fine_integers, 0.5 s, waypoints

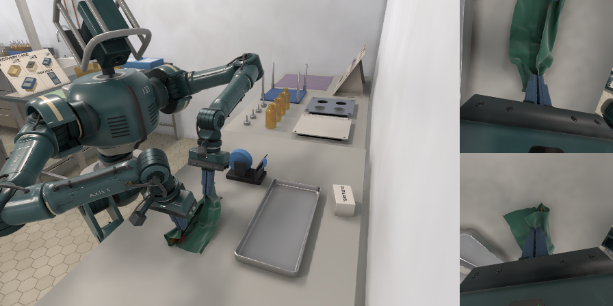R 459 -135 933, -7 27 -96, -97 -26 -1, 2. L 413 9 933, 8 -27 -96, -96 -26 0, 2. Base. Camera 933 -485 1440, -57 67 -48, 77 63 -5
45895,-13498,93316,-23436,17915,3248,155,41332,932,93294,23478,-17908,3365,192,0,0,0

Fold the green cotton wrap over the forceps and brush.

41595,-14790,93819,-23460,17933,3268,271,37338,-44,93854,23473,-17914,3339,288,-2,2,-1
